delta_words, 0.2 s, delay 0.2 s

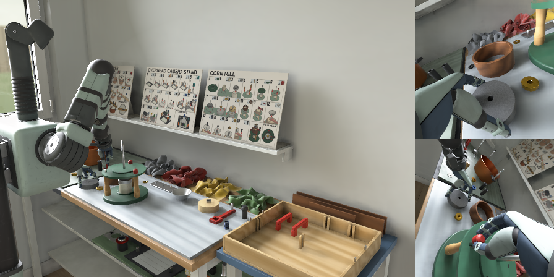R -450 490 1456, 0 100 0, -13 0 99, 11, tips 12 27 104, 20 50 105, 5 51 105, -8 37 47. L -583 627 1602, 39 89 -23, -51 0 -86, 81, tips 12 11 103, 20 -89 104, 6 -89 105, -8 -34 55. Base. Camera 657, 0 25 97, 100 1 0

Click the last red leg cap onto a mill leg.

R down 3 near 3 close 11t501515495i499493498m500492496r500500500 L right 0t500499500i499501500m500500500r500500500 B500500500
